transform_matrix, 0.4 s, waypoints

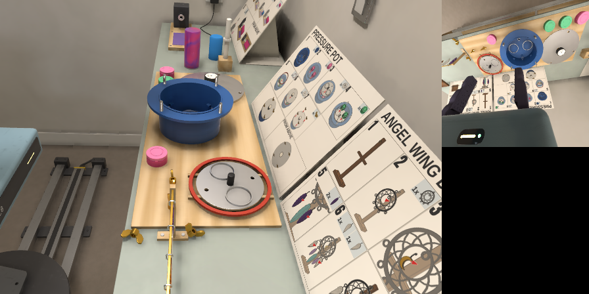R 470 219 383, 0 0 -100, 0 100 0, 72. Base. Camera 564 -566 549, 11 79 -60, 99 -8 8
matrix: -1.000 0.000 0.001 0.470 0.000 1.000 0.003 0.219 -0.001 0.003 -1.000 0.383; gripper: 0.072
base: 0.000 0.000 0.000

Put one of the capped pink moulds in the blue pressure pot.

matrix: -1.000 0.000 0.001 0.470 0.000 1.000 0.001 0.221 -0.001 0.001 -1.000 0.383
base: 0.000 0.084 0.000
